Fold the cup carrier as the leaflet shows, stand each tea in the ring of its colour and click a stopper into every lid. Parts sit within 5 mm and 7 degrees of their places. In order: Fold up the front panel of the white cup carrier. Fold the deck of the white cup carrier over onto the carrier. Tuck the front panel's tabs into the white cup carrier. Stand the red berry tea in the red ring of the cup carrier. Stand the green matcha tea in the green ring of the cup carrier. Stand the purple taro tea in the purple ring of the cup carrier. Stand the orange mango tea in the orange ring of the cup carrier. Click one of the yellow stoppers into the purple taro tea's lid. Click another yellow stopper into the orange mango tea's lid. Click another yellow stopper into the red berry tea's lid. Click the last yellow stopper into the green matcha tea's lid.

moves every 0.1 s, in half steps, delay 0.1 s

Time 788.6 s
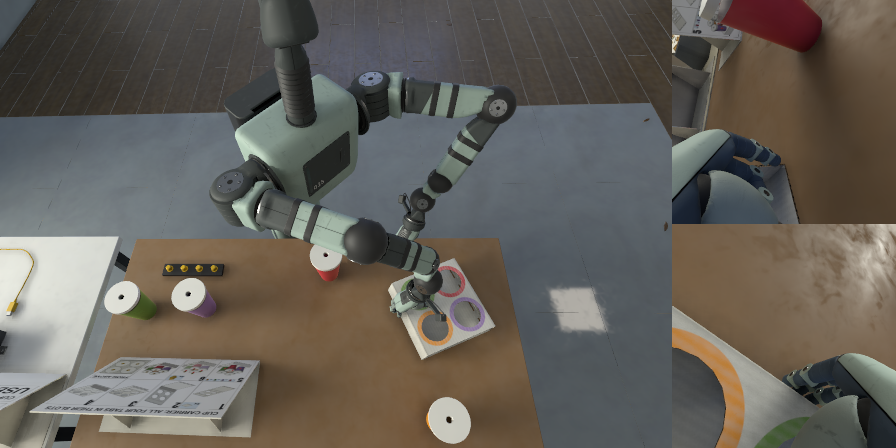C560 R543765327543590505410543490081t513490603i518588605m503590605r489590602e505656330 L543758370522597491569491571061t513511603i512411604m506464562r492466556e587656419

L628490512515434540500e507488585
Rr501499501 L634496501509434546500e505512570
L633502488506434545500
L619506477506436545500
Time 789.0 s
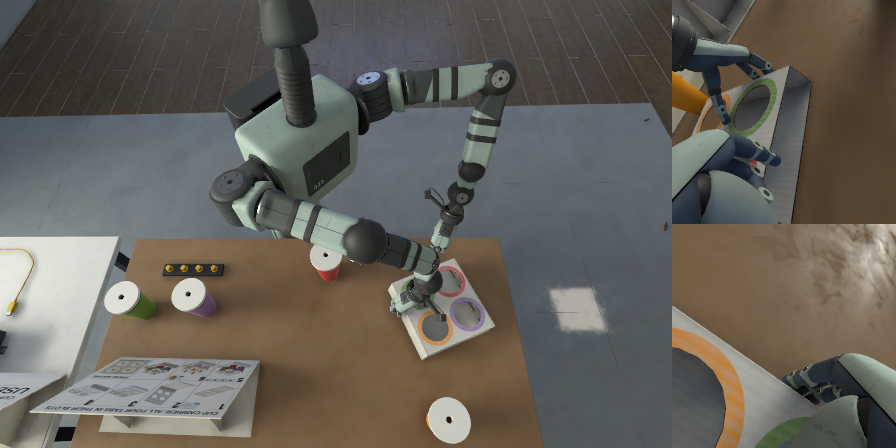C560 R543765327543590504410543490081t513490603i518588605m503590605r490590602e505656330 L568756374496599510531492595061t513511603i512411604m506464562r492466556e588652435

L600512465505440539500
L582520451499450529500
Rr499499500 L560530433492460521500
L541536417489466516500
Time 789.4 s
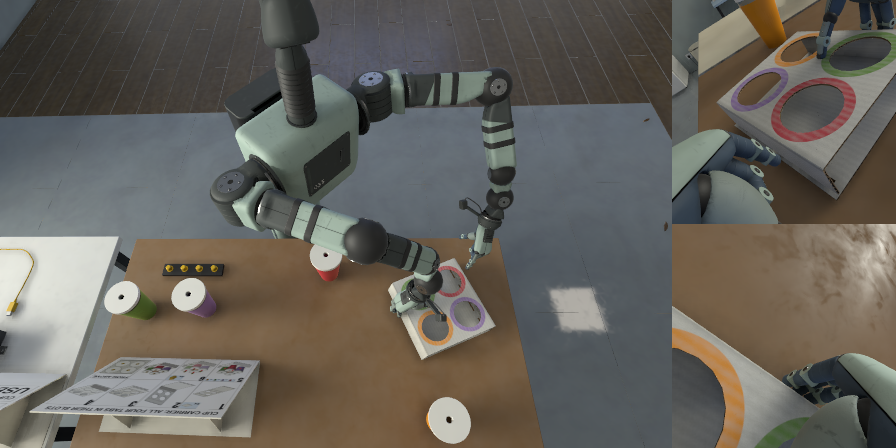C560 R543765327543590505410543490081t513490603i518588605m503590605r490590602e505656330 L590758366465594504492493599061t513511603i512411604m506464562r492466556e589660435

Rr499498500 L528542406488468514500
L519544400487468513500
L512536418488474512500
L504518456
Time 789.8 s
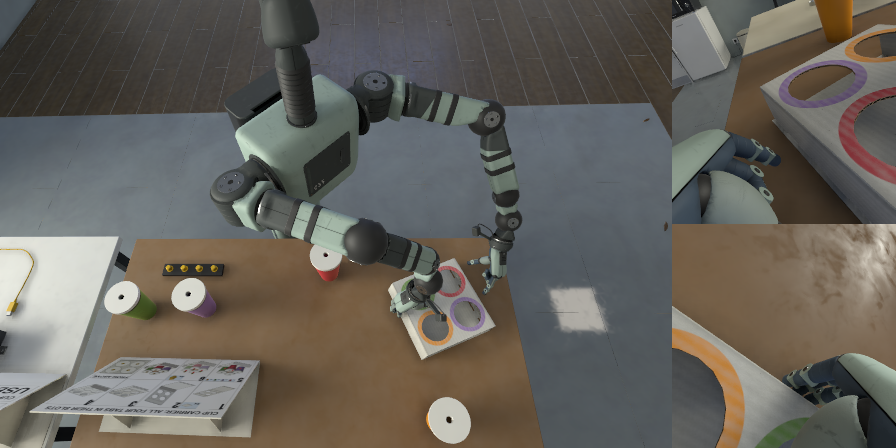C560 R543765327543590505410543489081t513490603i518588605m503590605r489590602e505656330 L597767347455588487469498595061t513511603i512411604m506464562r492466556e587676423

L499504487497496499500
hold
hold
hold
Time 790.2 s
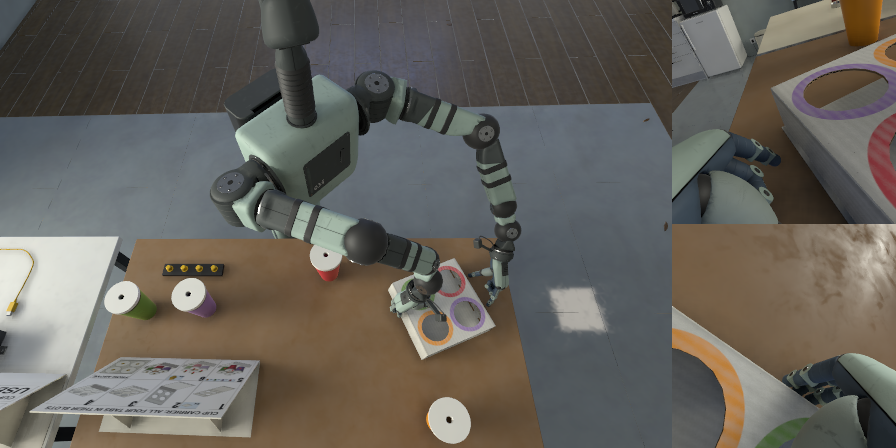C560 R543765327543590505410543489081t513490602i518588605m503590605r489590602e505656330 L598769342453586482464500593061t513511603i512411604m506464562r492466556e585681419

hold
L496500498
Rr500499501 L495500496
hold
hold
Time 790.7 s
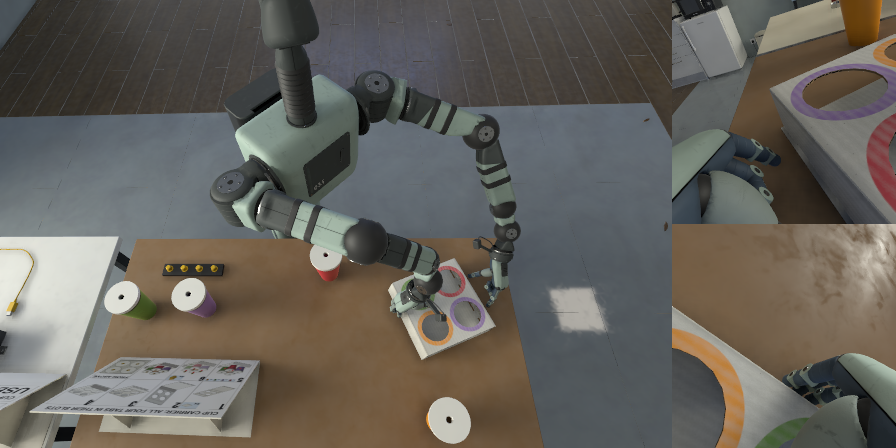C560 R543765327543590505410543489081t513490602i518588605m503590605r489590602e505656330 L597769341453587481464500593061t513511603i512411604m506464562r492466556e585681419

hold
hold
hold
hold
hold
Rr500498500
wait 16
Rr501499500
hold
hold
R492504498r500499501 L489500497
R488504496 L480502494500502500500
R485504495 L475502489
R485504495r499500500 L475502489500502500500
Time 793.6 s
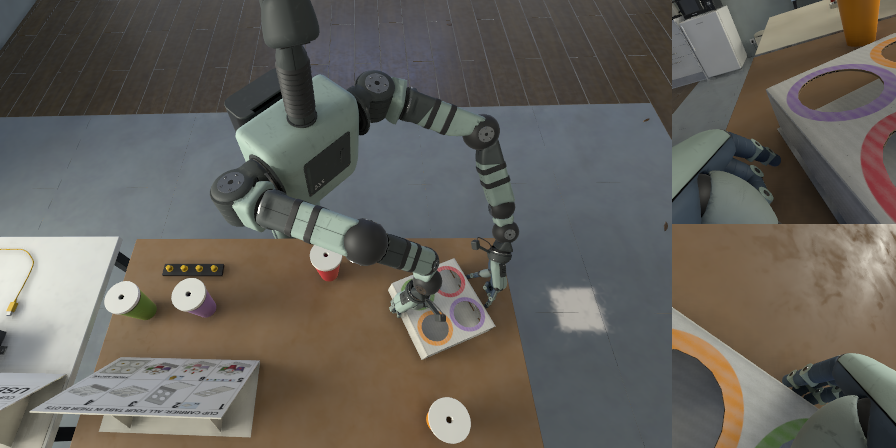C560 R543765327543590505410543489081t513489602i518588605m503590605r490590602e505656329 L596769341453587482464500593061t513511603i512411604m506464562r492466556e585681419

Rt501505501 L481500492
L488498496
L492498498
L493498500
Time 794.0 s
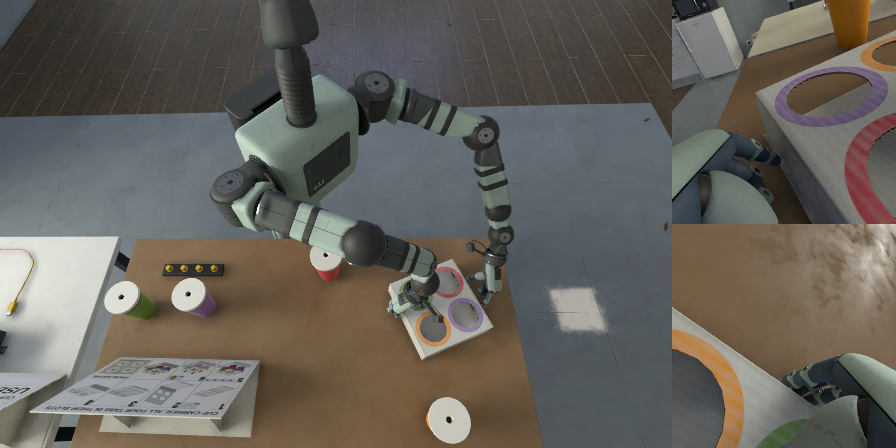C560 R542765326543590505410543490081t513489602i518588605m503590605r489589602e504655328 L592770339453586482465500594061t513511603i512411604m506464562r492466556e585681418

L493498497
L493498497
L492498498
L492498498i501500500
